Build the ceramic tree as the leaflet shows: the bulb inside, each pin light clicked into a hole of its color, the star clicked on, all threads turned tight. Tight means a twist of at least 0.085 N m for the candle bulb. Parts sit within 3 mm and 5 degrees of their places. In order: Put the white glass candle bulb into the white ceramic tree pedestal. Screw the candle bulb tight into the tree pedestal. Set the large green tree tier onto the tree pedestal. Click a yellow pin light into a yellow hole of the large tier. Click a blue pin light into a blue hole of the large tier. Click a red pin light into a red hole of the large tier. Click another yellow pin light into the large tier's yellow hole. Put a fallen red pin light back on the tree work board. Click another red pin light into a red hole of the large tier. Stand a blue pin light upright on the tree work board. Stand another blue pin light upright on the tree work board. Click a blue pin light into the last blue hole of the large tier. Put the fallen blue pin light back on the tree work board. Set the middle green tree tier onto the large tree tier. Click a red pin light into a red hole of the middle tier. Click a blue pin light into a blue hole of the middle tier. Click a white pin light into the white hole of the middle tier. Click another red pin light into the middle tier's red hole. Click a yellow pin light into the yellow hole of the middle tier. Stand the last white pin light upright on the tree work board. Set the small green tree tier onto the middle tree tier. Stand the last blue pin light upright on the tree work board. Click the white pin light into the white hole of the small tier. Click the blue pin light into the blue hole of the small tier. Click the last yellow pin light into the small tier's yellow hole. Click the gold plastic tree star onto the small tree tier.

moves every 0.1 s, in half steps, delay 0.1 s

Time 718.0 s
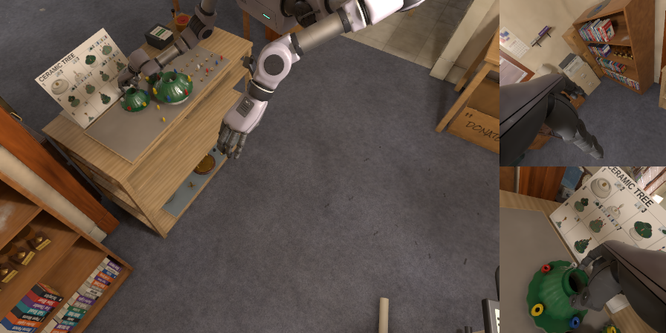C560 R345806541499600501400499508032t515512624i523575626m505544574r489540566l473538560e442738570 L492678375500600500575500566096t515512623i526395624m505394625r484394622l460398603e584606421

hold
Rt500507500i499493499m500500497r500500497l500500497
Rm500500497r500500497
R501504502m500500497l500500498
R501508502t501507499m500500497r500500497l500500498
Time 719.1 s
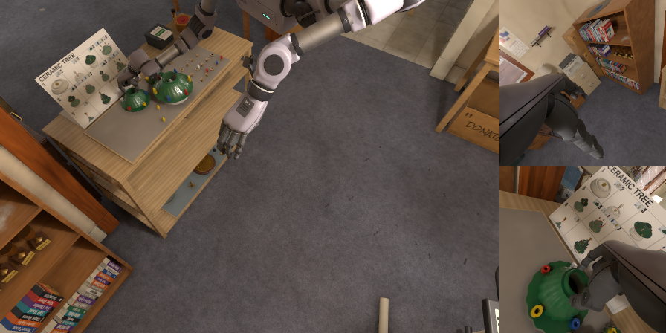C560 R345807541499600500400499508030t515514624i523574626m505544566r488541559l473538554e442738570 L492678375500600500575500566096t515512623i526395624m505394625r484394622l460398603e584606421

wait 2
Rt502518497i499484496m500500501
Rt503533492i498470490
Rt505545484i497458481m500501499r500501499l500501499
Rt505545484m500501498r500501498l500501498
Rt505546483i496457480
Rm500500498r500501498l500501498
R500500500
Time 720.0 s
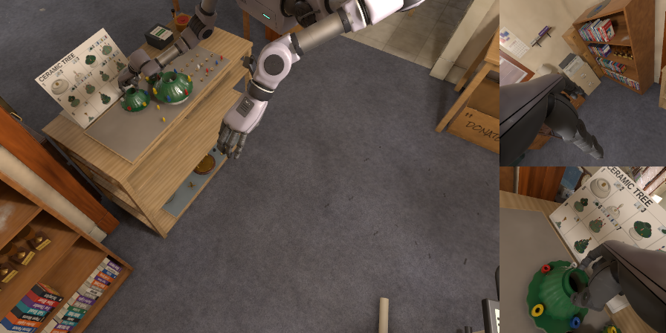C560 R345807541499600500400499508028t514517624i523574625m505545564r488542557l472539552e443738570 L492678375500600500575500566096t515512623i526395624m505394625r484394622l460398603e584606421

R500496500
R500488500
R499478498t509543484i496456479
R498474499
R496474499
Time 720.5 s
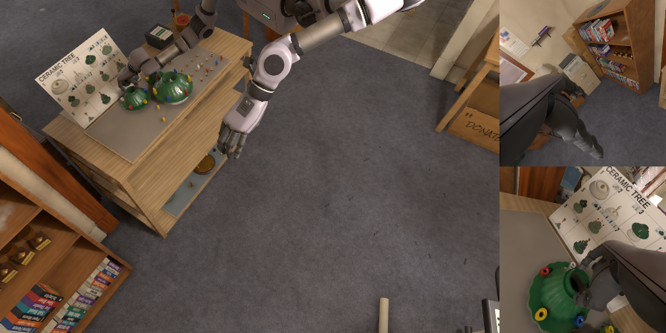C560 R345804541499600501400499508026t510518624i523574625m505545563r488543556l472540551e443738571 L492678375500600500575500566096t515512623i526395624m505394625r484394622l460398603e584606421

R498478501
R498486501t511543484
R500494500
hold
hold
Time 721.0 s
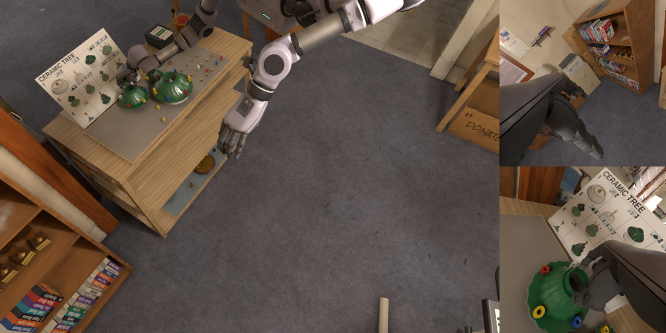C560 R345801541499600501400499508027t513518624i523574625m505545563r488543556l472540551e443738573 L492678375500600500575500566096t515512623i526395624m505394625r484394622l460398603e584606421

hold
R500494500
R500490500
R498480501
R498472501
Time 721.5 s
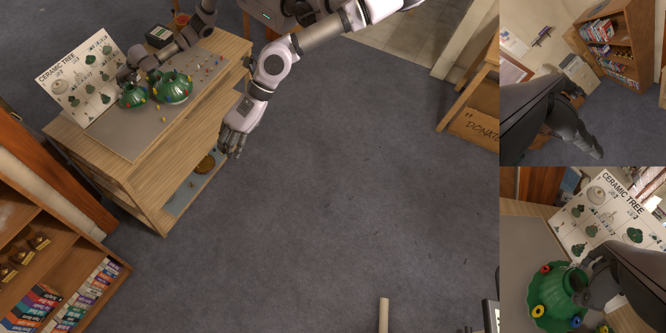C560 R345799541499600501400499508027t513518624i523574625m505545563r488543556l472540551e443738573 L492678375500600500575500566096t515512623i526395624m505394625r484394622l460398603e584606421

R498458499500502500500
R499450498t510544483
R500440500
R503438505500502500500
R516438506
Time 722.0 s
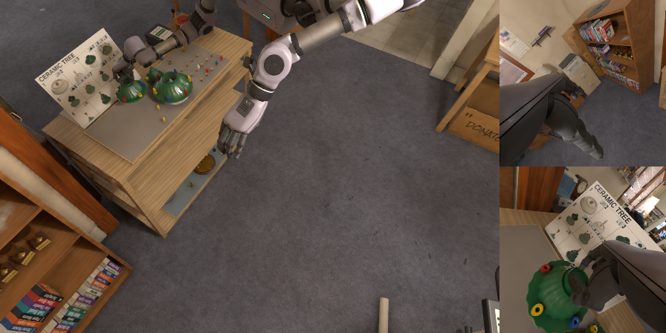C560 R345787541499600501400499509027t515518624i523574625m505545563r488543556l472540551e443737576 L492678375500600500575500566096t515512623i526395624m505394625r484394622l460398603e584606421

R528444505
R541450508
R548460510499502498500
R557472512
R558480516500502500500
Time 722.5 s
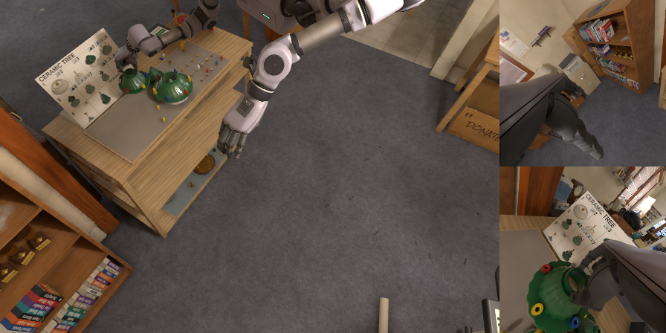C560 R356774543499600500401499511027t516518624i523574625m505545563r488543556l472540551e448737587 L492678375500600500575500566096t515512623i526395624m505394625r484394622l460398603e584606421

R560486517500502500500
R560490517
R564494514499502498500
R564498514
R564498514500502500500
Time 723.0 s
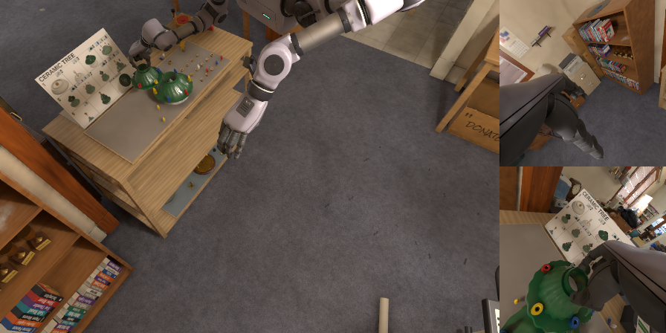C560 R373772547499600500401499512027t516518624i523574625m505545563r488543556l472540551e460737596 L492678375500600500575500566096t515512623i526395624m505394625r484394622l460398603e584606421

R562498515
R564498514
R564496514499502498500
R557496514
R549498512
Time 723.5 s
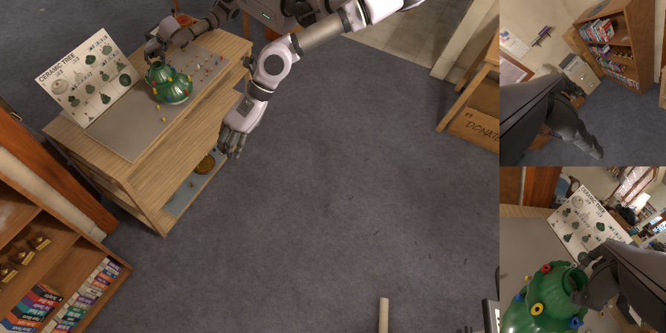C560 R388772551499600500401499514027t516517624i523574625m505545563r488543556l472540551e472736601 L492678375500600500575500566096t515512623i526395624m505394625r484394622l460398603e584606421

R536506509
R526512505
R513512503500502500500t506544483
R504508501
hold
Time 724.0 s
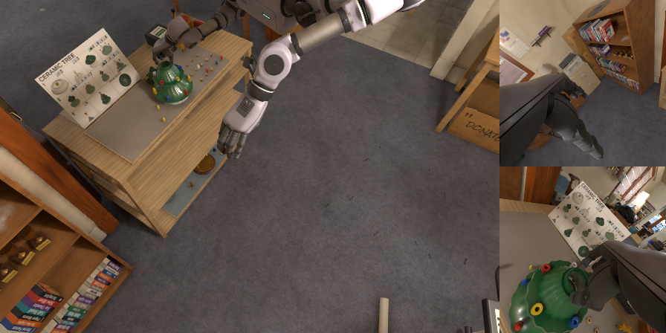C560 R395774552499600500401499515027t515518624i523574625m505545563r488543556l472540551e482735602 L492678375500600500575500566096t515512623i526395624m505394625r484394622l460398603e584606421

R500500500
hold
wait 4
R501504502500496500500
R501512504500492500500
R501516504
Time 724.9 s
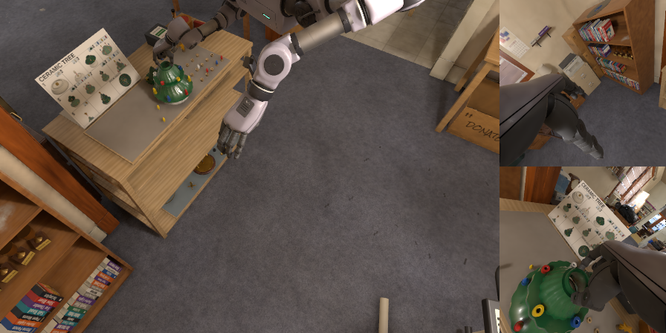C560 R395775552499600500401499514027t514518624i523574625m505545563r488543556l472540551e482735602 L492678375500600500575500566096t515512623i526395624m505394625r484394622l460398603e584606421

R500514500
R499512498500498500500t509544484
R498510501
hold
hold
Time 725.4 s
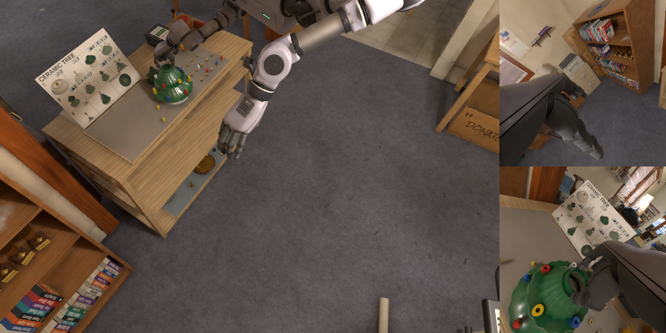C560 R395779553499600500401499510027t515517624i523574625m505545563r488543556l472540551e483735603 L492678375500600500575500566096t515512623i526395624m505394625r484394622l460398603e584606421

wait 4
R500502500t504524495i498476494
Rt499500500i500499500
Rt500499500i500501500
Ri500501500
Rt501500500
Ri500501500
Rt500496500i500504500m500500501
Rt500492500i501509500m500499505r500498504l500499504
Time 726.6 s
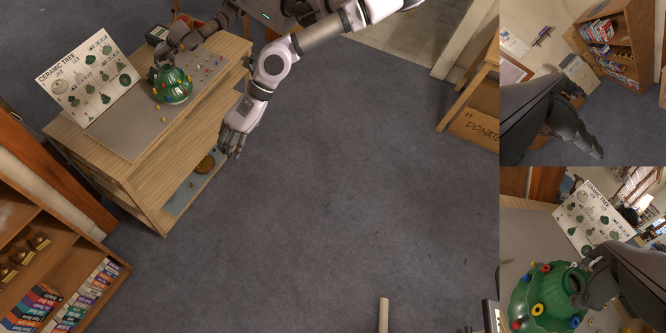C560 R395779553499600500401499510032t515514624i523577626m505545563r488543556l472540551e483735603 L492678375500600500575500566096t515512623i526395624m505394625r484394622l460398603e584606421

Rt500491500i501511500m500500506r500499505l501497505
R500500500t500496500i500506500m500500506r500499505l501498506
Ri500501500m500500506r500499506l500499505
Rt500502500i500497500m500499505
Rr500499504l500500502
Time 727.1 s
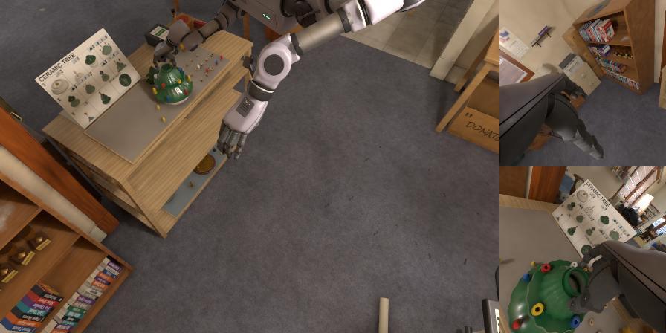C560 R395779553499600500401499510042t515507624i524586626m505544572r489540564l473538558e483735603 L492678375500600500575500566096t515512623i526395624m505394625r484394622l460398603e584606421

hold
R500494500m500500501
R500486500
R500476500
R500468500
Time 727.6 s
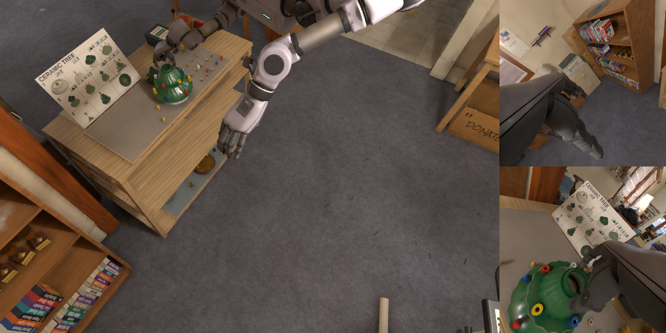C560 R395777553499600500401499510040t515508624i524584626m505543574r489540566l473538559e483734603 L492678375500600500575500566096t515512623i526395624m505394625r484394622l460398603e584606421

R498472501
hold
hold
hold
R494504522500502500500t500502500i500497500
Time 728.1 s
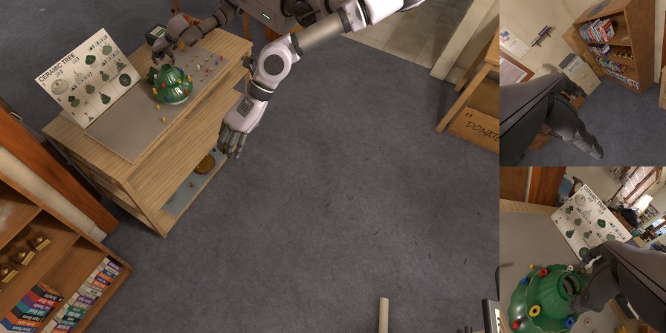C560 R395773553499600500401499510040t515508624i524584626m505543574r489540566l473538559e481734605 L492678375500600500575500566096t515512623i526395624m505394625r484394622l460398603e584606421

R490512548500504500500t500505500i499493500
R490520579500506500500t500508500i499490500
R498528594500508500500t500510500i499489500
R511536611500508500500t500509500i499489500
R527544617500508500500t500508500i500495500
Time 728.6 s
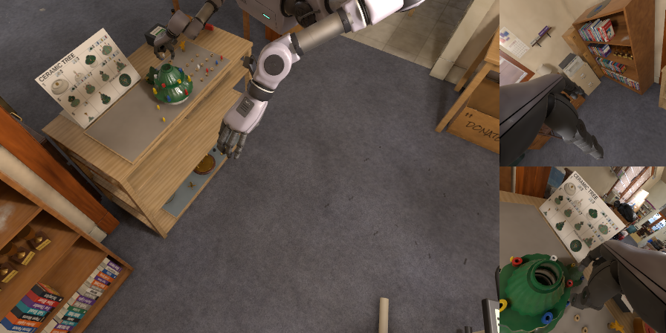C560 R393778570499600501401499515026t515517624i523573626m505543574r489540566l473538559e472719625 L492678375500600500575500566096t515512623i526395624m505394625r484394622l460398603e584606421

R551548605500510500500t500508500i500495500
R576554590499510498500t500508498i499489497m500500499r500500499
R600554558498510499500t500499500i500498500m500501500r500500501
R613554534500510500500t500500501m500501500r500500501
R620560509500512500500t501506499i500496499m500500499r500500499
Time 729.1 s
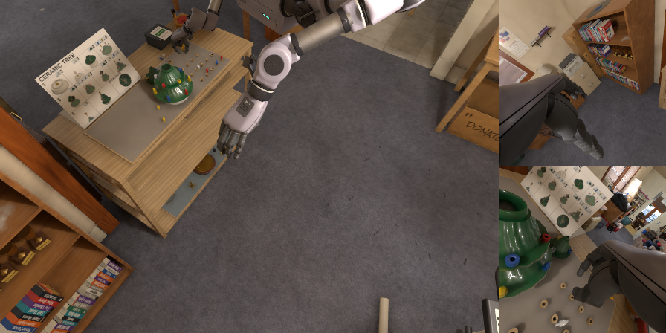C560 R411791592500600500403500524013t515526624i522563625m505544574r489540566l473538559e477698640 L492678375500600500575500566096t515512623i526395624m505394625r484394622l460398603e584606421

R611562491500510500500t502523493i498479492m500500497r500500497l500500498
R591564484499508498500t500502500i500501500m500499500r500500499l500500501
R568566484499506498500t499494502r500500501l500500501
R534560489500504500500m500500502
R515550494500504500500
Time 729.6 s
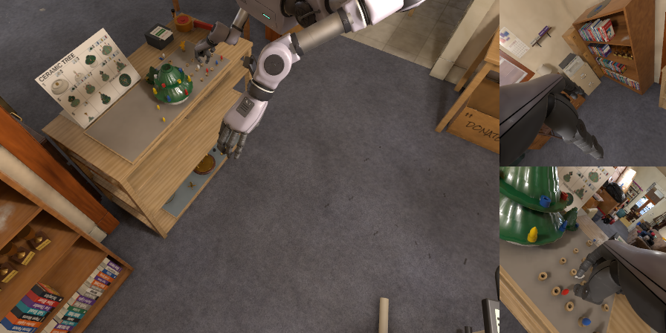C560 R435807590500600501405500531008t515530624i522563625m505543574r489540565l473538559e510710623 L492678375500600500575500566096t515512623i526395624m505394625r484394622l460398603e584606421

R504530499t500498500
hold
hold
hold
R500500500
hold
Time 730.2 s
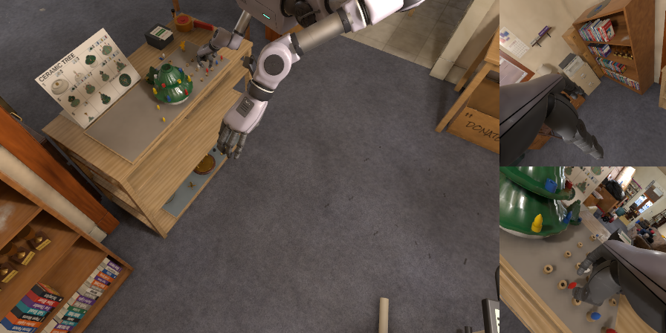C560 R436813590500600501405500532013t515527624i522565625m505544574r489540566l473538560e511714618 L492678375500600500575500566096t515512623i526395624m505394625r484394622l460398603e584606421

hold
R501516502
R503532503
R502534501
R500526500
R499514498
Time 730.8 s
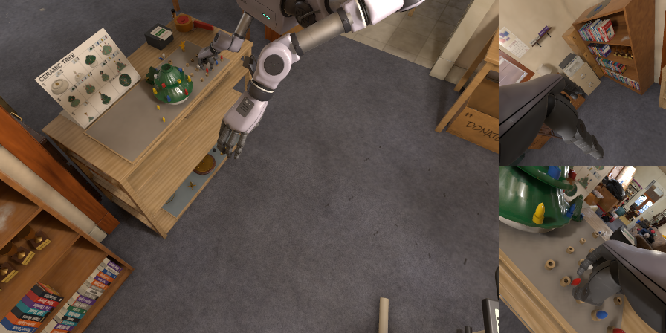C560 R437819590500600501405500532013t515527624i522565625m505544574r489540566l473538560e510717616 L492678375500600500575500566096t515512623i526395624m505394625r484394622l460398603e584606421

hold
hold
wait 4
Rt500504500i500498500
Rt500506500i500497500
Ri500496500
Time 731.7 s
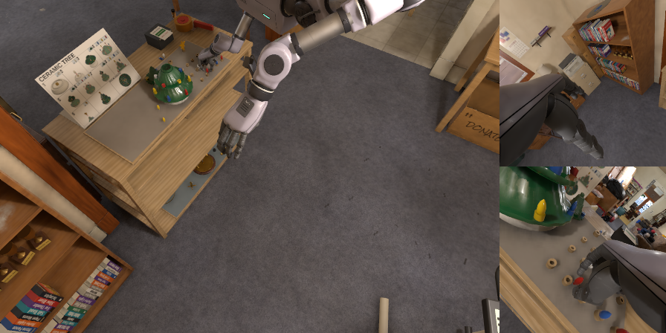C560 R437819590500600501405500532011t515528624i522565625m505544574r489540566l473538560e510717616 L492678375500600500575500566096t515512623i526395624m505394625r484394622l460398603e584606421

Rt500505500i500496500
Rt500504500i500496500
Rt500504500i500496500
Rt500504500i500496500
Rt500501500i500499500
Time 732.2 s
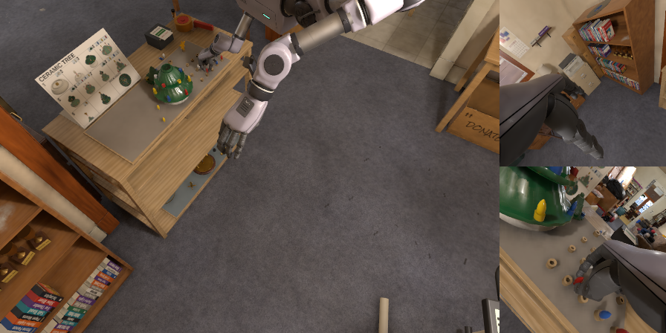C560 R437819590500600501405500532002t515535625i522559626m505544574r489540566l473538560e510717616 L492678375500600500575500566096t515512623i526395624m505394625r484394622l460398603e584606421

Rt501505498i500496498m500500499r500500499l500500499
Rt501509497i499492497m500500497r500500497l500500497
Rt501510497i499491497
Ri499491497m500500497r500500497
Ri499491497m500500497r500500497l500500498
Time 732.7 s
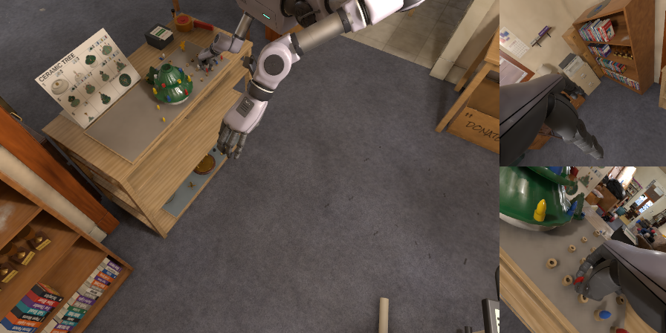C560 R437819590500600501405500532000t514537624i521558625m505544571r489540563l473538557e510717616 L492678375500600500575500566096t515512623i526395624m505394625r484394622l460398603e584606421

Rt502509497m500500497l500500498
Rm500500497r500500497l500500498
R500494500m500500497r500501497l500500498
R500484500
R500472500m500500497r500501497l500501498
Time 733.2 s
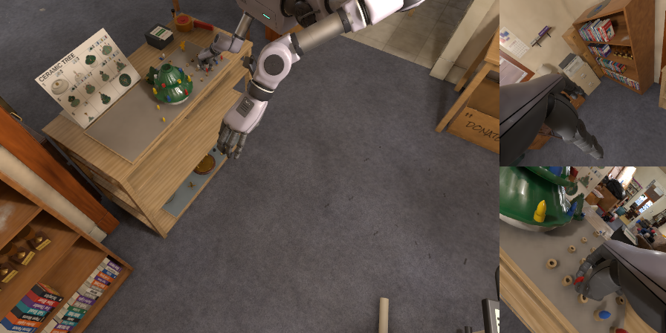C560 R437818590500600501405500532000t514537624i521558625m505544567r488541558l473538554e510716616 L492678375500600500575500566096t515512623i526395624m505394625r484394622l460398603e584606421

R500464500
R500470500
R500484500t503508498m500501498r500501499l500501498
hold
hold
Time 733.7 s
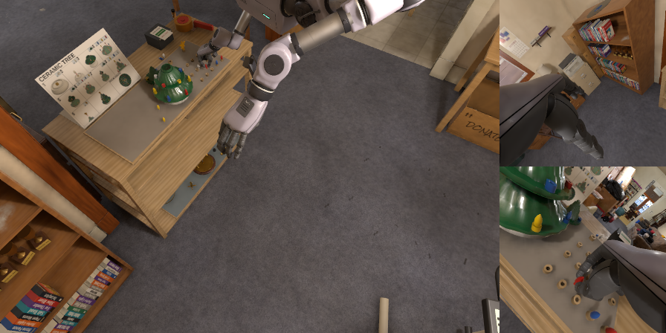C560 R437812590500600501405500532000t515537624i521558625m505545563r488542556l472539551e512713619 L492678375500600500575500566096t515512623i526395624m505394625r484394622l460398603e584606421

hold
R493480498
R486458493498502501500
R467448484
R448448477500504500500
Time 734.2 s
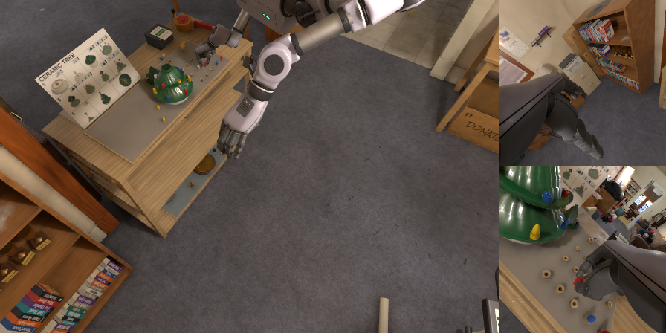C560 R434805589500600500406500533000t515536624i521558625m505545563r488542556l472539551e511711621 L492678375500600500575500566096t515512623i526395624m505394625r484394622l460398603e584606421

R425448466500506500500
R411448462500506500500
R401448456501506502500
R399448454501506502500
R403450455
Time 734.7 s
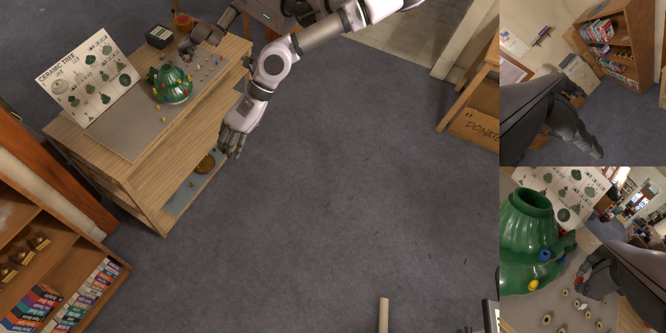C560 R411792578499600499407499538000t515536624i521558625m505545563r488542556l472539551e493720621 L492678375500600500575500566096t515512623i526395624m505394625r484394622l460398603e584606421

R408452458500504500500
R420456463501506502500
R436466469
R453484477
R465496485500502500500
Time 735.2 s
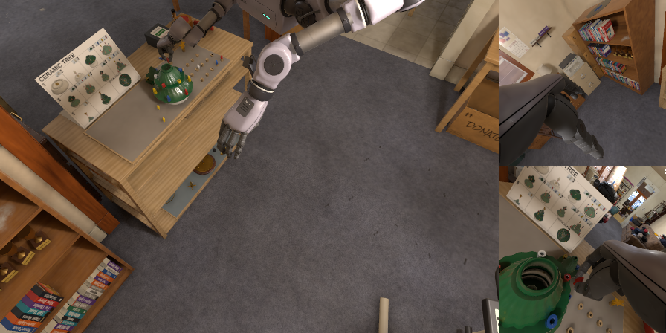C560 R393783570499600499409499541000t515536624i521558625m505545563r488542556l472539551e478726617 L492678375500600500575500566096t515512623i526395624m505394625r484394622l460398603e584606421

R481502493
hold
hold
hold
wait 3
R501510498t502512496i499488495l500501500
